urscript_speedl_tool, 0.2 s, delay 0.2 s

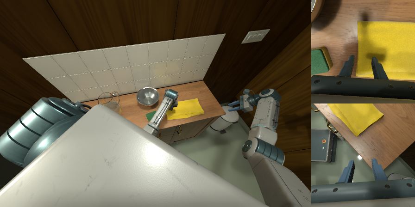R 543 643 397, -44 88 20, 40 0 91, 40. L 104 743 439, 0 100 7, 99 -1 13, 40. Camera 1594, 0 83 56, 100 0 0

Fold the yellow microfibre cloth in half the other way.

speedl(in_tool([0.000, 0.000, 0.000, 0.00, 0.00, 0.00]), a=5) # right
rq_move(163) # right
speedl(in_tool([0.000, 0.000, 0.000, 0.00, 0.00, 0.00]), a=5) # left
rq_move(163) # left
